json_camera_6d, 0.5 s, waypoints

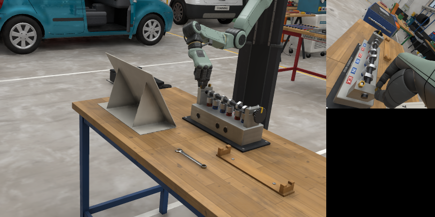R 180 -111 1787, -6 94 35, 34 35 -88, 0, tips 16 43 148, 22 67 149, 8 54 76, -13 52 67. Base. Camera 1549, 7 -93 -35
{"arm": {"position": [0.180, -0.111, 1.787], "rotation": [0.940, -0.063, 0.336, 0.336, 0.348, -0.875], "gripper": 0.000, "thumb": [0.016, 0.043, 0.148], "index": [0.022, 0.067, 0.149], "middle": [0.008, 0.054, 0.076], "ring": [-0.013, 0.052, 0.067]}, "base": [0.000, 0.000, 0.000]}

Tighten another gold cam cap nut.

{"arm": {"position": [0.179, -0.111, 1.786], "rotation": [0.981, -0.003, 0.193, 0.182, 0.355, -0.917], "gripper": 0.000, "thumb": [0.026, 0.081, 0.130], "index": [0.030, 0.032, 0.130], "middle": [0.008, 0.053, 0.076], "ring": [-0.013, 0.051, 0.068]}, "base": [0.000, 0.000, -0.001]}
